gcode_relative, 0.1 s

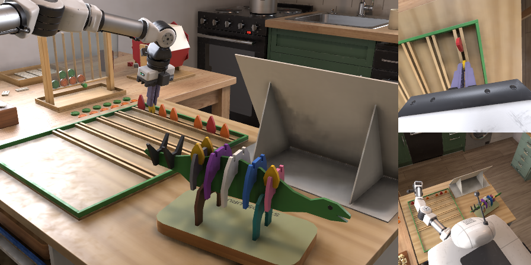R 933 95 52, 2 25 -97, 100 -9 -1, 5. Base. Camera -56 -838 487, 74 56 -37, 60 -80 0

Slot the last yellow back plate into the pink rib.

G91 G1 X-4.9 Y-8.5 Z17.7 A0.0 B0.0 C-2.4 S0.0
